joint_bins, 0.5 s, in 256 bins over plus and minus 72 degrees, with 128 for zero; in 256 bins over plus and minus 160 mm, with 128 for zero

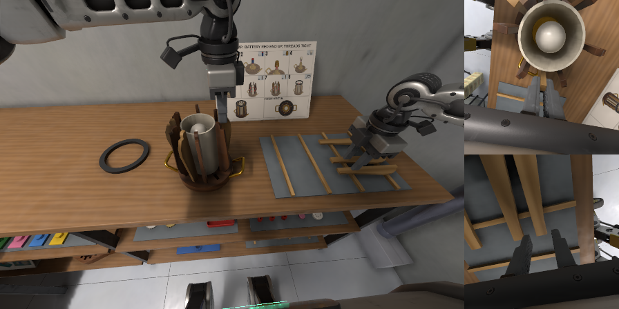R joints 97 79 -103 110 -91 84 -58, 381 -385 73, 0 -1 -100, -100 2 0, 31. L joints 111 10 -97 82 -69 90 -17, 440 -12 211, 0 0 -100, 100 4 0, 7. Torso joints 416. Base. Head -5 48. Camera 119 -7 427, 67 -6 -74, -9 -100 0

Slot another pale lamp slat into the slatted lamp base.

128 128 128 128 128 128 128 71 126 128 127 130 126 126 129 0 128 128 128 128 128 128
